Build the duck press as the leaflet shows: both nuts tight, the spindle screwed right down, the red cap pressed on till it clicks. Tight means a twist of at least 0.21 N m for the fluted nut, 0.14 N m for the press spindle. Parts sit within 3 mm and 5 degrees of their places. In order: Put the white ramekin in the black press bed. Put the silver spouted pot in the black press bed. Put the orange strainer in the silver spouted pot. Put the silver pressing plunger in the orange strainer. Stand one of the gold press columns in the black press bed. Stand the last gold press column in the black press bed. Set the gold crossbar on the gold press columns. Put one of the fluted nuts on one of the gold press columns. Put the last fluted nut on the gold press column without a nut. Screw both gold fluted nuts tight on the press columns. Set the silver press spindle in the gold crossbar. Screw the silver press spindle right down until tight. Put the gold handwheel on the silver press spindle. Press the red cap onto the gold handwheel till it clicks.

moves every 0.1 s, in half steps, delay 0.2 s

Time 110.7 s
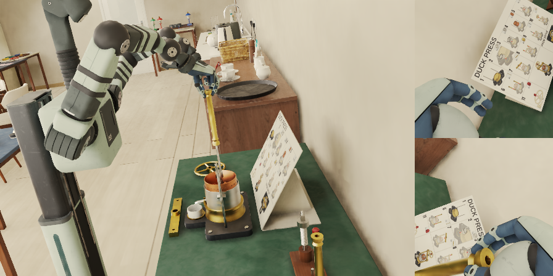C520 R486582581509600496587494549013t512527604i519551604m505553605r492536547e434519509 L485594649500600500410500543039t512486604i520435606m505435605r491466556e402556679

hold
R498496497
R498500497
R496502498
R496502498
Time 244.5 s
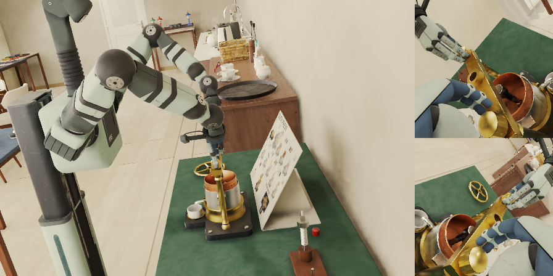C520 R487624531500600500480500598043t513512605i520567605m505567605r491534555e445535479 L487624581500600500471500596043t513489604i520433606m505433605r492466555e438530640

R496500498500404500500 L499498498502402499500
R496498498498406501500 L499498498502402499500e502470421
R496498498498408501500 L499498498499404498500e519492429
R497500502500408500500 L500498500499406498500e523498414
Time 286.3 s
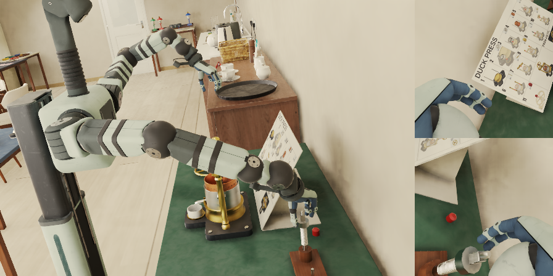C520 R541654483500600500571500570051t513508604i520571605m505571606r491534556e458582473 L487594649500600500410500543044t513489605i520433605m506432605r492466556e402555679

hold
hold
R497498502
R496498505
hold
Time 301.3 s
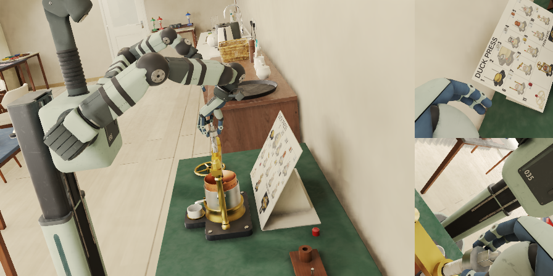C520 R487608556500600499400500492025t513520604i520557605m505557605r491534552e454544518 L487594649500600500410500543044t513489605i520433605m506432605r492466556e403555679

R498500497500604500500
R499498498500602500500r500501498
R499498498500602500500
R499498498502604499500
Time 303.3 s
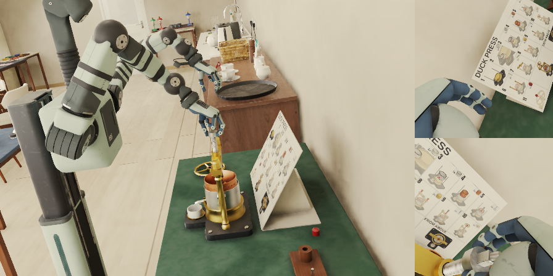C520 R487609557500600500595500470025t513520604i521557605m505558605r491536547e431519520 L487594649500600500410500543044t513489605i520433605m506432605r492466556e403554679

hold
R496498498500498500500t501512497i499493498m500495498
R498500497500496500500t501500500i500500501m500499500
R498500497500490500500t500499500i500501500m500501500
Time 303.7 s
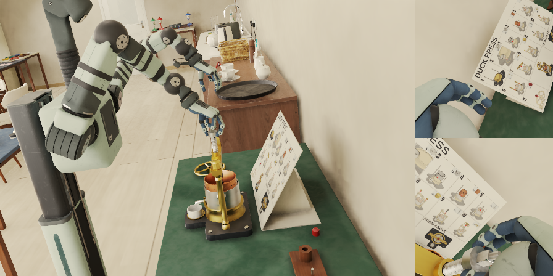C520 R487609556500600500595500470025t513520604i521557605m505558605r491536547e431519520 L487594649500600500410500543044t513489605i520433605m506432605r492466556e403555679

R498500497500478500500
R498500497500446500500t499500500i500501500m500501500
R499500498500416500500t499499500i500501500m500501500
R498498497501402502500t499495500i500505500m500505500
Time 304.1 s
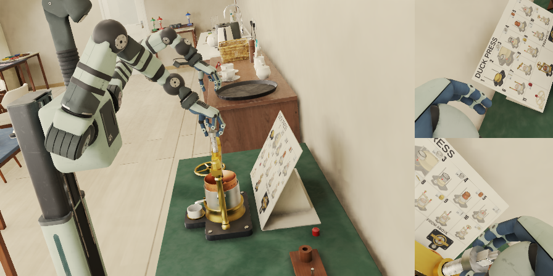C520 R487609556500600500599500483029t514518604i521559605m505559605r491536547e431518514 L487594649500600500410500543044t513489605i520433605m506432605r492466556e403555679

R498498497501400502500t499492500i499508500m500510500r500499504
R498498497502398499500t500491500i499509500m500510500
R497498499502398499500t500494500m501506500r500500505
R498498501500400500500r500499505
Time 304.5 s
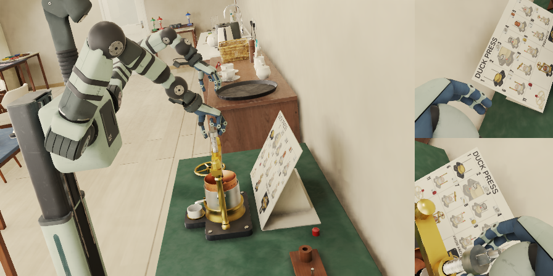C520 R486609556500600500578500563044t513511605i520567606m505568605r491535550e435522490 L487594649500600500410500543044t513489605i520433605m506432605r492466556e403555679

R500498500500400500500
R499498498500398500500
R499500496502400499500r500500501
R498500497502400499500
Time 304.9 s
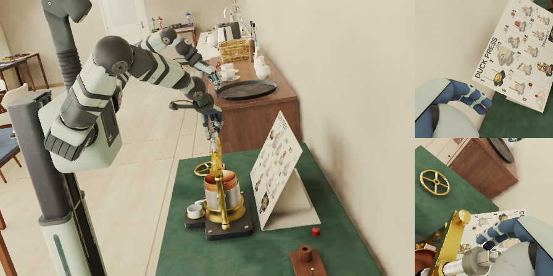C520 R487609556500600500522500598049t513508605i520570606m506570605r491534554e442529484 L487594649500600500410500543044t513489605i520433605m506432605r492466556e403555679

R497500499500400500500
R497500499498398501500
R496498498498398501500
R498498497500400500500
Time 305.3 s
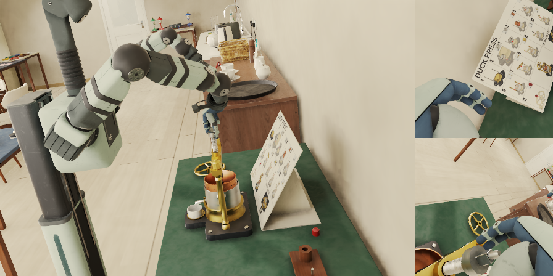C520 R487609556501600500447500585050t513508605i520570606m506570605r491534555e450536496 L487594649500600500410500543044t513489605i520433605m506432605r492466556e403555679

R498500497500402500500
R495500496498402501500
R495500496498408501500
R496500498500444500500e498516547
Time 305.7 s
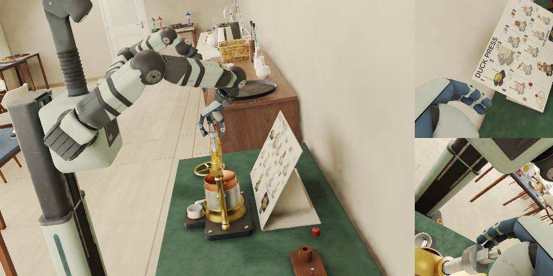C520 R487609556500600500401500514050t513508605i520570606m506570605r491534555e455544514 L487594649500600500410500543044t513489605i520433605m506432605r492466556e403555679

hold
hold
R497498495500500500500
hold
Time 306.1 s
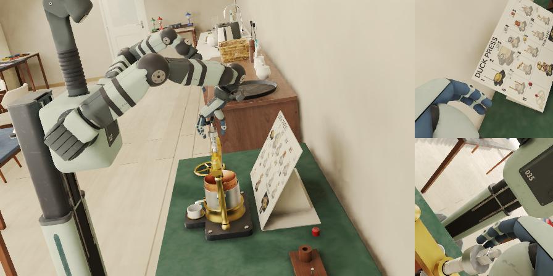C520 R487609557500600500401500489050t513508605i520570606m506570605r491534555e454545519 L487594649500600500410500543044t513489605i520433605m506432605r492466556e403555679

Rt500502500i500499500m500498500
Rt500505500i500496500m500495500
hold
Rt500505500i500495500m500495500
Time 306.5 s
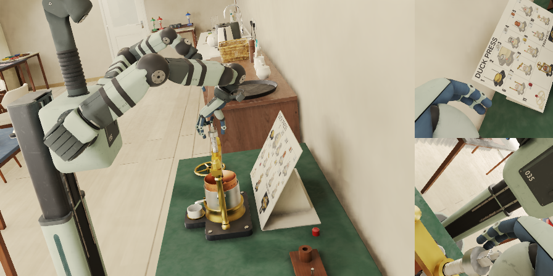C520 R487609556500600500401500488046t513510605i520568606m506568605r491534555e454545520 L487594649500600500410500543044t513489605i520433605m506432605r492466556e403555679

Rt500504500i500495500m500495500
Rt500504500i500494500m500495500
Rt500504500i500494500m500495500
Rt500504500i500494500m500495500
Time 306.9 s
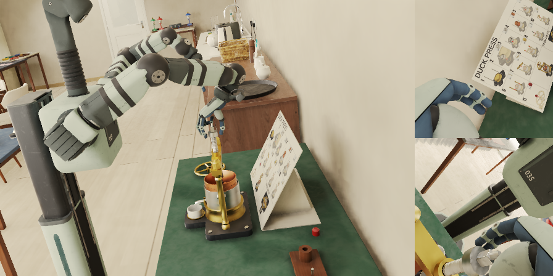C520 R487609556500600500401500488034t513515605i520562606m506562605r491534555e454545520 L487594649500600500410500543044t513489605i520433605m506432605r492466556e403555679

Rt500504500i500494500m500495500
Rt500505500i500499500m500501500
R499500498500508500500t500504499i499496499m500498499
R499500498500544500500t501513497i499492498m499493498r500500499
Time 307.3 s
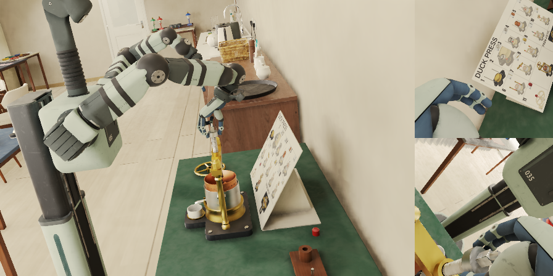C520 R487609556500600500401500488028t513518605i520558606m506559606r491534555e454545520 L487594649500600500410500543044t513489605i520433605m506432605r492466556e403555679

R498500497500584500500t502521494i498486496m499488496r500500497
R498500497500600500500t502523492i498485495m499488495
R498498497500602500500t502523492i498484495m500487495
R498498497500602500500m500488496r500500498
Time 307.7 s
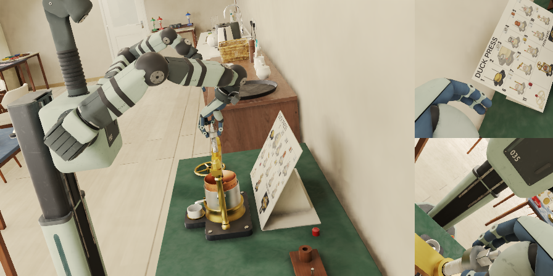C520 R487609556500600500405500531025t512520604i520557606m505558605r491534553e454541508 L487594649500600500410500543044t513489605i520433605m506432605r492466556e403555679

R499498498500604500500t504523493i497485496r500500498
R499498498501604497500r500500498
R499498498501604497500
R499498498500602500500t503524492r500501498e468478449
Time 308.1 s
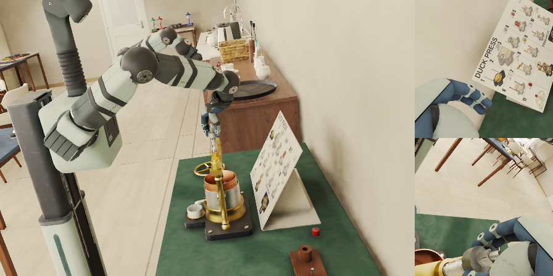C520 R487609556499600500456500590025t512520604i521557606m505557605r491534551e447534490 L487594649500600500410500543044t513489605i520433605m506432605r492466556e403555679

R499498498500602500500
R499498496500602500500
R498498497500602500500r500501498
R498498497499602498500
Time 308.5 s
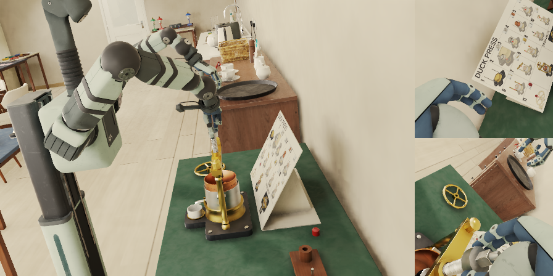C520 R487609556499600500533500595025t513520604i520557606m505557605r491535549e440528483 L487594649500600500410500543044t513489605i520433605m506432605r492466556e403555679

R498498497499604498500
R498500497499604498500
R498500497500602500500
R498500497500602500500
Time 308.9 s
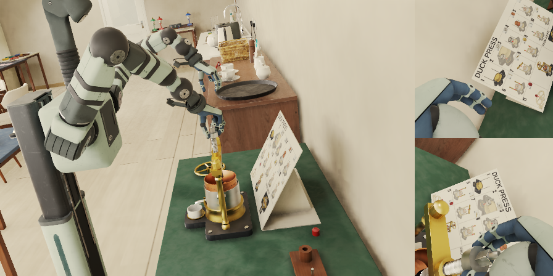C520 R487610556500600500590500543025t513520604i520557606m505557605r491536547e434519499 L487594649500600500410500543044t513489605i520433605m506432605r492466556e403555679

R498500497500596500500
R498498497500560500500
hold
R498498497500504500500
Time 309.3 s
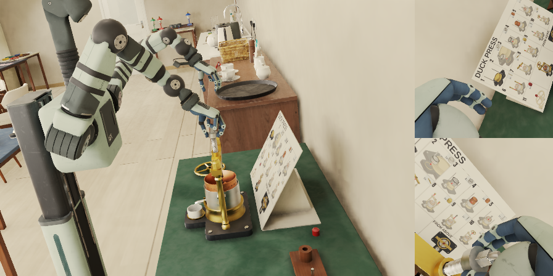C520 R487610556500600500596500474025t513520604i520557606m505557605r491536547e431519520 L487594649500600500410500543044t513489605i520433605m506432605r492466556e403554679

hold
hold
R498498497500498500500t502519495i498488496m500492497
R498498497500496500500t501506499i499496499m500497499
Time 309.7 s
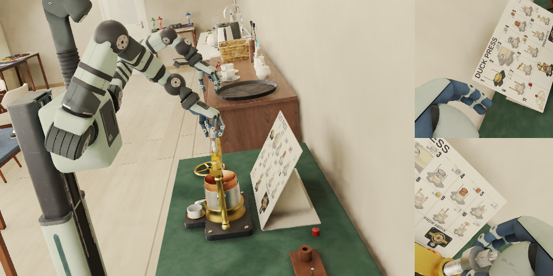C520 R487610556500600500595500469024t513520604i520557606m505557605r491536547e431520521 L487594649500600500410500543044t513489605i520433605m506432605r492466556e403555679

R499498498500490500500t500499500i500501500m500501500
R499498498502478499500
R498500497502446499500i500501500m500501500e513496440
R498500497500416500500t499500500i500501500m500501500
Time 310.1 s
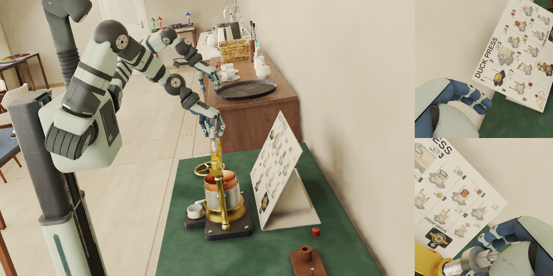C520 R487610556500600499597500475028t513517605i520558606m505558605r491536547e431519518 L487594649500600500410500543044t513489605i520433605m506432605r492466556e403555679

R498500497501402502500t500498500i500503500m500503500
R498500497500398500500t499494500i500508500m500507500r500499502
R496500498500400500500t500493500i500509500m500509500r500498505
R497498499500400500500t500492500i500509499m500509500r500498506
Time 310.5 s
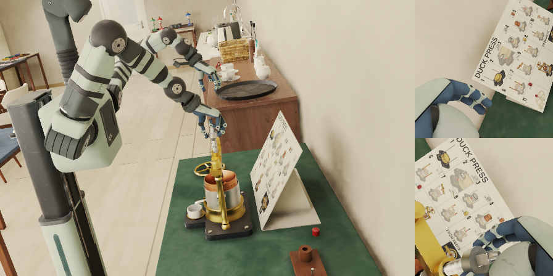C520 R487610556500600500593500538032t513516605i520561606m505560605r491536547e435520496 L487594649500600500410500543044t513489605i520433605m506432605r492466556e403554679

R499498498500398500500t500495500
R499498498500398500500t500498500r500500504e533544467
R499498498503398501500i499500500m501501500
R498498497503400501500
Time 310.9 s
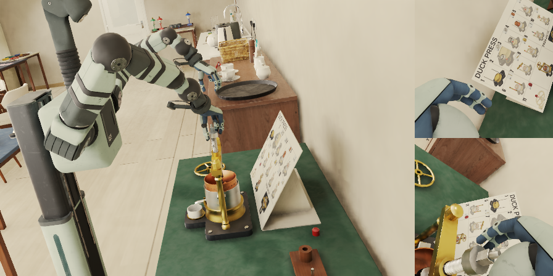C520 R487610556500600499540501592049t513508605i520570605m505570605r491534553e441529483 L487594649500600500410500543044t513489605i520433605m506432605r492466556e403555679

R498500497500398500500
R497500499500398500500
R496500498500400500500
R496498498500400500500
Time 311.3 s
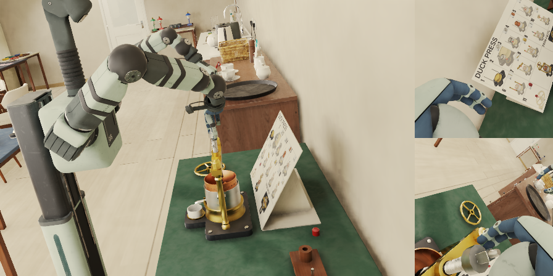C520 R487610556500600500465500593050t513508605i519570605m506570605r491534555e449535491 L487594649500600500410500543044t513489605i520433605m506432605r492466556e403555679

R496498498500400500500
R495500496500400500500
R495500496500400500500
R496498498497408499500
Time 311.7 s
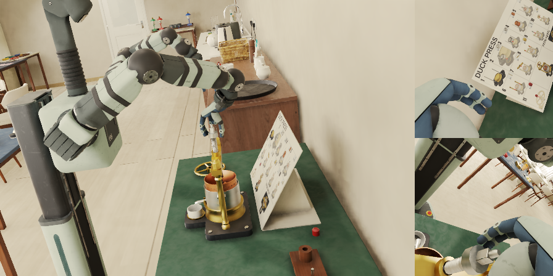C520 R487610556500600501409500542049t513508605i519570605m506570605r491534555e454542509 L487594649500600500410500543044t513489605i520433605m506432605r492466556e403555679

R496498498497442499500
hold
hold
hold
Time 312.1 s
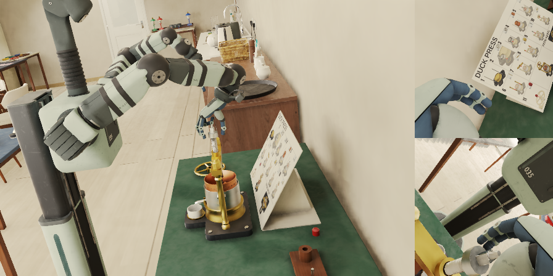C520 R487609556500600500401500488049t513508605i519570605m506570605r491534555e454545520 L487594649500600500410500543044t513489605i520433605m506432605r492466556e403555679

hold
hold
Rt500503500i500497500m500496500
Rt500505500i500495500m500495500
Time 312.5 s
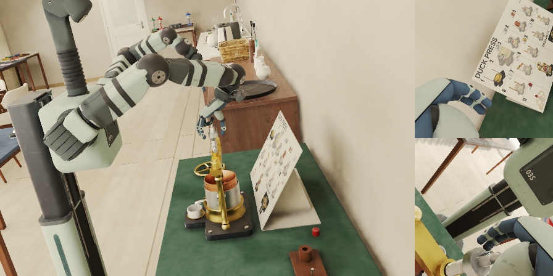C520 R487609556500600500401500489049t513508605i519570605m506570605r491534555e454545520 L487594649500600500410500543044t513489605i520433605m506432605r492466556e403555679

Rm500495500
Rt500504500i500495500m500495500
Rt500504500i500495500m500495500
Rt500504500i500495500m500495500
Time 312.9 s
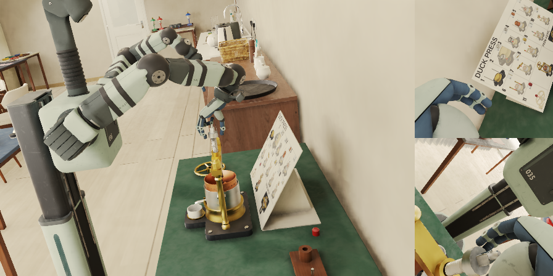C520 R487610556500600500401500489040t513512605i519566605m506565605r491534555e454545520 L487594649500600500410500543044t513489605i520433605m506432605r492466556e403555679

Rt500504500i500495500m500495500
Rt500504500i500495500m500495500
Rt500505500i500495500m500499500
Rt500505500i501500500
